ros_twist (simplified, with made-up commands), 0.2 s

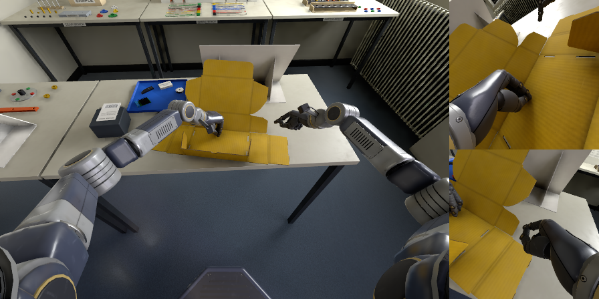R 635 -233 907, -5 43 -90, 100 8 -1, 0, tips 33 78 95, 28 106 124, 5 40 64, -10 38 59, -22 37 55. L 665 34 866, 7 -6 -100, -70 70 -9, 0, tips 15 -49 122, 23 -47 124, 5 -46 123, -10 -43 56, -22 -42 51. Base. Head 0 52. Camera 107 -1 1463, 62 0 -78, 0 -100 0

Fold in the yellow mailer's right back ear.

right_twist: {linear: {x: 0.006, y: 0.000, z: -0.009}, angular: {x: 0.00, y: 0.00, z: 0.00}}
right_gripper: {position: 0.000}
right_thumb: {thumb_x: 0.000, thumb_y: 0.000, thumb_z: 0.000}
right_index: {index_x: 0.000, index_y: 0.000, index_z: 0.000}
right_middle: {middle_x: 0.000, middle_y: 0.000, middle_z: 0.000}
right_ring: {ring_x: 0.000, ring_y: 0.000, ring_z: 0.000}
right_little: {little_x: 0.000, little_y: 0.000, little_z: 0.000}
left_twist: {linear: {x: 0.003, y: 0.000, z: -0.003}, angular: {x: 0.00, y: 0.00, z: 0.00}}
left_gripper: {position: 0.000}
left_thumb: {thumb_x: 0.000, thumb_y: 0.000, thumb_z: 0.000}
left_index: {index_x: 0.000, index_y: 0.000, index_z: 0.000}
left_middle: {middle_x: 0.000, middle_y: 0.000, middle_z: 0.000}
left_ring: {ring_x: 0.000, ring_y: 0.000, ring_z: 0.000}
left_little: {little_x: 0.000, little_y: 0.000, little_z: 0.000}
cmd_vel: {linear: {x: 0.000, y: 0.000}, angular: {z: 0.00}}
head: {pan: 0.00, tilt: 0.00}
